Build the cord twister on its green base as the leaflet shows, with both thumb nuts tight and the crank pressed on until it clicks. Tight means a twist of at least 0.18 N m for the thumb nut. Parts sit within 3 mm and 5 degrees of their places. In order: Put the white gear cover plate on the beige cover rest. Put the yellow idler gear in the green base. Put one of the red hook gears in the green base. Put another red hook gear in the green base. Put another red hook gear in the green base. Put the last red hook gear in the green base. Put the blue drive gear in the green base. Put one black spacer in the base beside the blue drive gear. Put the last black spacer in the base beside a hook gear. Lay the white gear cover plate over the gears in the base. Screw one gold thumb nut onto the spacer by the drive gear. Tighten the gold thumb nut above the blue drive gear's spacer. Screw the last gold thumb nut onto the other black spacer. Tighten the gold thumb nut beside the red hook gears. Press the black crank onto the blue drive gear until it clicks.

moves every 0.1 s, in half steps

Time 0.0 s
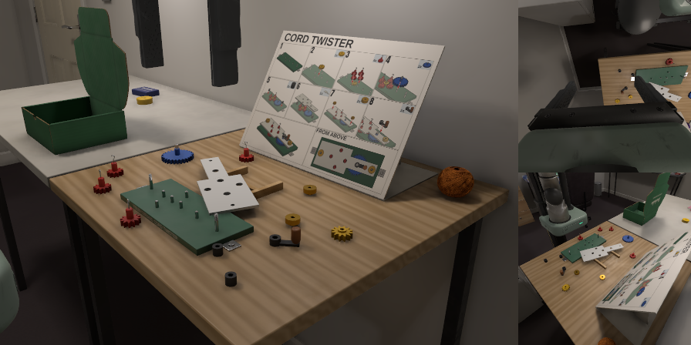C522 R484519356500600500436500577110e399455386

R500500500500500500496
R500504509500498500500
R500512520500494500500
R499524539500486500500
R498536561500480500500
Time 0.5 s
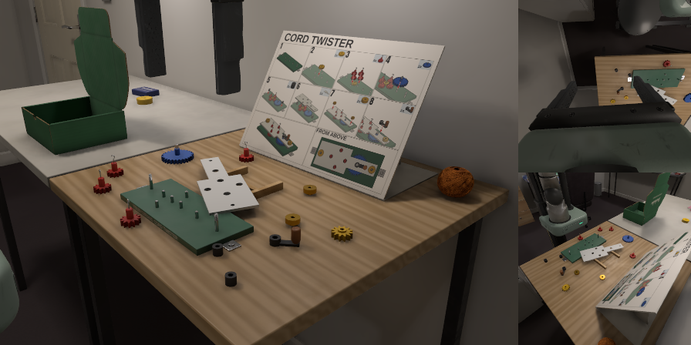C522 R484522360500600500432500573106e397455386

R498546576501476498500
R500550586501472498500
R501552589500472500500
R499552588500472500500
R499552588501472498500
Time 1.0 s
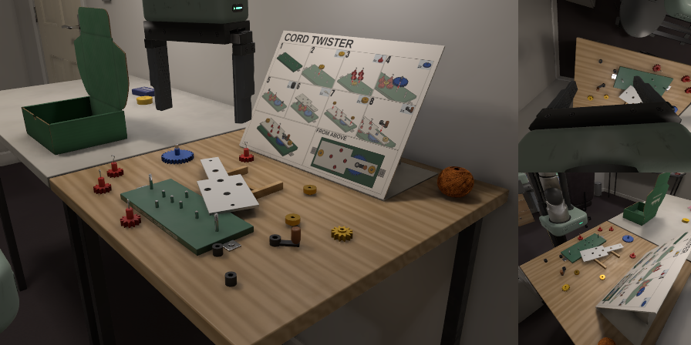C522 R483537386501600500414500551106e395455389

R499552588503472499500
R499552588502472501500
R497552587501472498500
R497552587501472498500
R500552586501472498500
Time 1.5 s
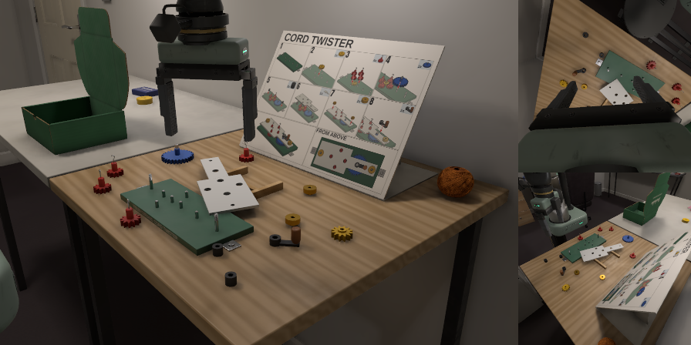C522 R482552410501600501403501526106e400456393

R501552589501472498500
R499552588501470498500
R499552588500470500500
R499552588500472500500
R499552588501472498500
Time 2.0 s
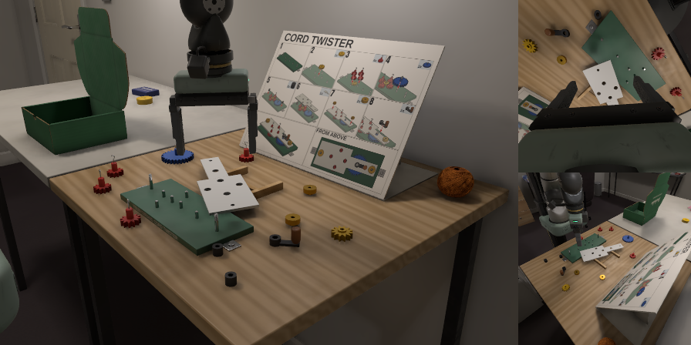C522 R482567435501600501400501498106e410459402

R497550587501472498500
R498550585501474498500
R498548581501474498500
R498538565501478498500
R498526541501486498500
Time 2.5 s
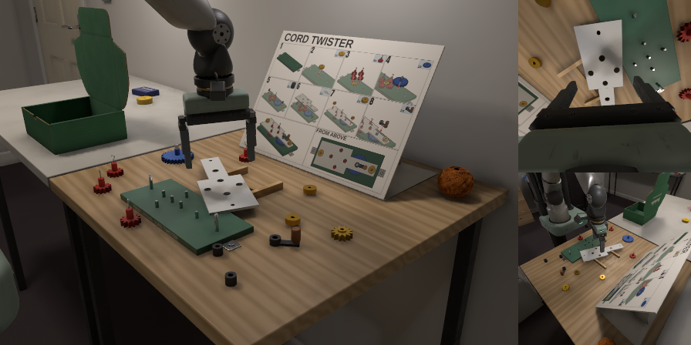C522 R481579456502600502403503475106e420465413

R499512522
R501504507502498501500
R500500500
hold
hold
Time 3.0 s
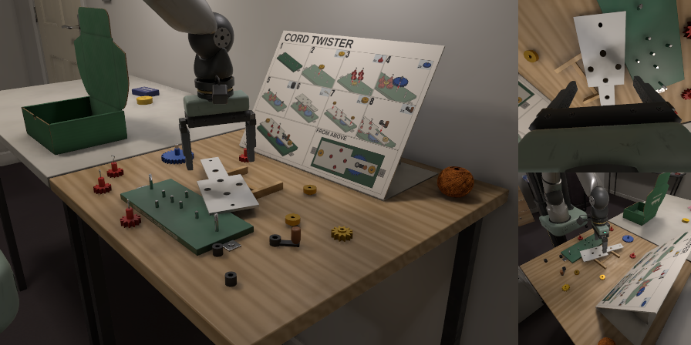C522 R481580457502600503404503473106e421466414

R500508500
R498518499
R498528499501500498500
R497536501
R499534502
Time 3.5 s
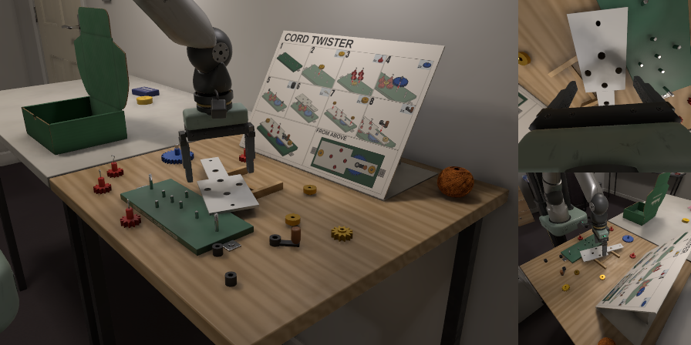C522 R481587458503600503404503473106e424468416

R502528501
R500520500
R500512500
hold
hold
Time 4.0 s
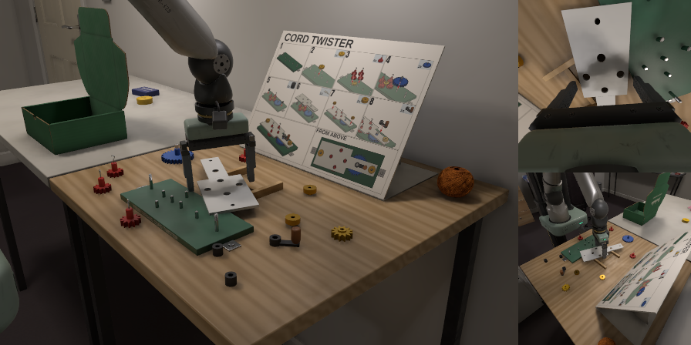C522 R481591458503600503404504473106e426470417

R500500500500500500460
R500500500500500500460
R500500500500500500460
R500500500500500500490
R500496500500500500490
R500484500500500500490
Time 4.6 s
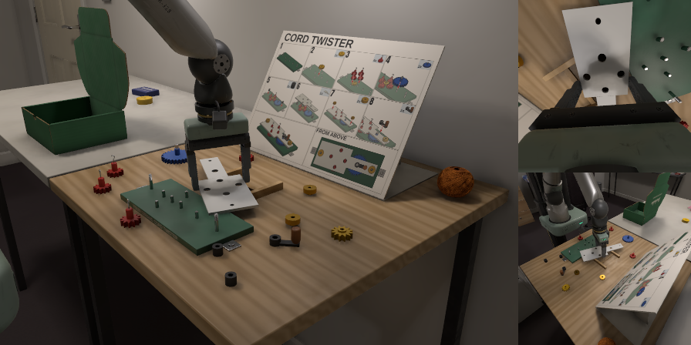C522 R481590458503600503404504473087e426470417

R500470500
R501452498
R501442498
R500448500
R499464502
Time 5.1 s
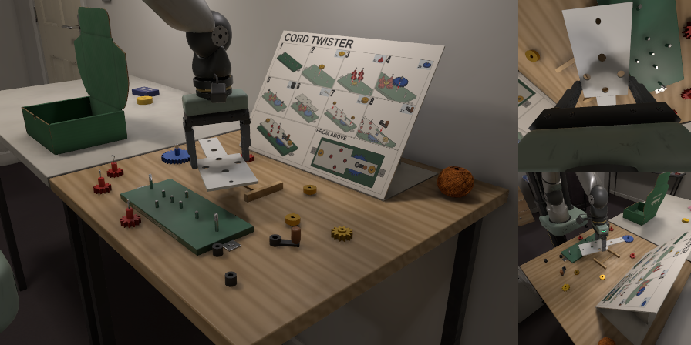C522 R481578457503600503404504473088e420465413

hold
R500496500
hold
hold
R505504503500498500500
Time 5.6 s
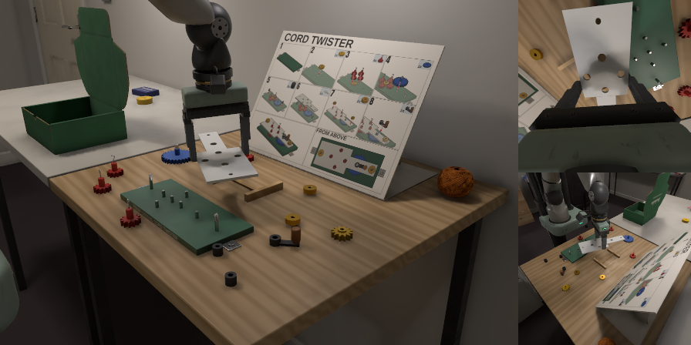C522 R481576458503600503404504473088e419465413

R513508506499492502500
R523512513499486502500
R530518516497482501500
R531526514497478501500
R529534514497476501500
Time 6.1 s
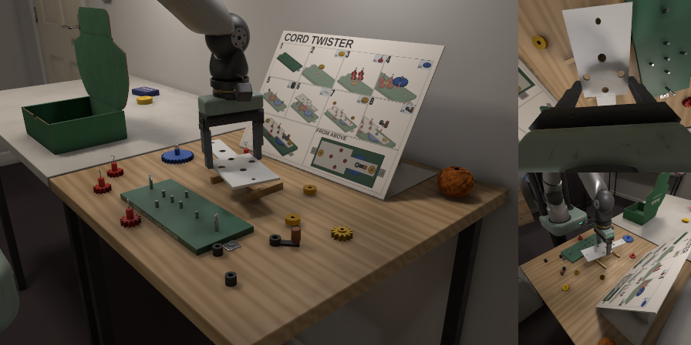C522 R488581461501600501410501457088e427470416

R518534508497478501500
R507530503499484502500
R502524501500492500500
R500520500
hold
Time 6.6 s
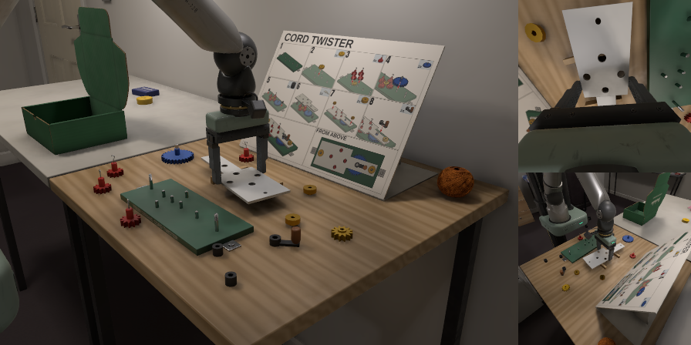C522 R490589462500600500414500448088e433474419

R500502500
hold
hold
R502502501
R503504499
R503506499
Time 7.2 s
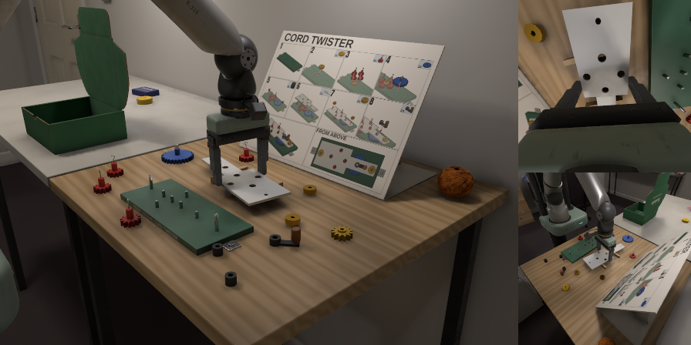C522 R490590462500600500414500448088e433475419

R500504500500500500519
hold
R500502500
hold
R500498500
